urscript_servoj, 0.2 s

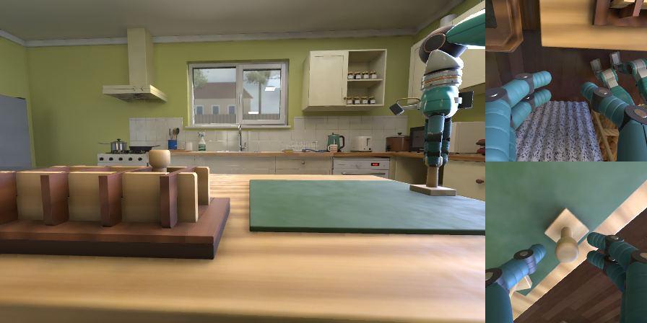R joints 113 115 -86 91 106 -90 70, 416 -565 85, 0 0 -100, 37 -93 0, 47, tips 0 -32 145, 12 31 147, -12 32 146. L joints 137 92 -82 112 -63 102 -62, 428 289 190, 0 0 -100, -41 -91 0, 34, tips 0 26 145, 12 -25 147, -12 -25 147. Torso joints 380. Base. Head -21 4. Camera 181 -32 109, 93 -35 -8, -35 -94 0
servoj([1.9715, 2.0018, -1.5090, 1.5931, 1.8437, -1.5788, 1.2195]) # right
rq_move(160) # right
set_thumb([0.000, -0.032, 0.145]) # right
set_index([0.012, 0.031, 0.147]) # right
set_middle([-0.012, 0.032, 0.146]) # right
servoj([2.3904, 1.6110, -1.4306, 1.9526, -1.1003, 1.7842, -1.0897]) # left
rq_move(187) # left
set_thumb([0.000, 0.026, 0.145]) # left
set_index([0.012, -0.025, 0.147]) # left
set_middle([-0.012, -0.025, 0.147]) # left
set_torso([0.380])
set_base([0.000, 0.000, 0.0000])
set_head([-0.3578, 0.0759])

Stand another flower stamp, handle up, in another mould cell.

rq_move(179) # right
set_thumb([0.000, -0.027, 0.145]) # right
set_index([0.012, 0.026, 0.147]) # right
set_middle([-0.012, 0.027, 0.146]) # right
rq_move(186) # left
set_middle([-0.012, -0.026, 0.147]) # left
